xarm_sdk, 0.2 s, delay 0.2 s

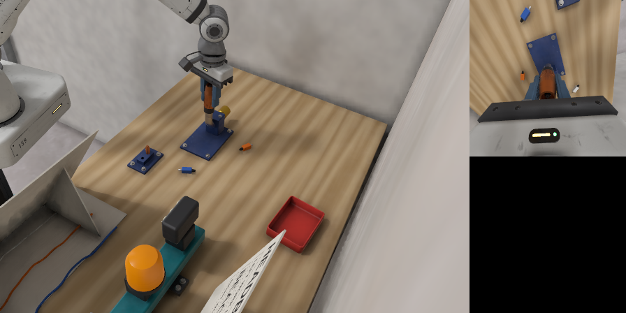R 600 215 153, 0 0 -100, -91 42 0, 29. Base. Camera 873 -671 852, -15 70 -70, 96 28 8
arm.set_servo_cartesian([600.1, 215.3, 152.8, -179.9, 0.2, -114.7])
arm.set_gripper_position(222)
base.move(0.0, 0.0, 0.0)

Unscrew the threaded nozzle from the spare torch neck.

arm.set_servo_cartesian([599.1, 211.5, 154.6, -180.2, -0.2, -56.9])
arm.set_gripper_position(0)
base.move(0.3, 0.0, 0.0)
